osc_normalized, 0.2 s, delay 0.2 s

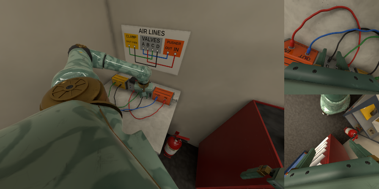R 389 -134 177, 0 0 -100, 0 100 0, 110. L 342 460 94, 9 9 -99, -73 68 0, 33. Base. Head 59 45. Camera 90 70 574, 37 61 -70, 85 -52 0

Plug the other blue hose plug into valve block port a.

[0.000, 0.000, 0.000, 0.000, 0.000, 0.000, -1.00, -0.254, 0.201, 0.000, 0.005, 0.007, 0.305, 0.41, 0.000, 0.000, 0.000, 0.000, 0.000]
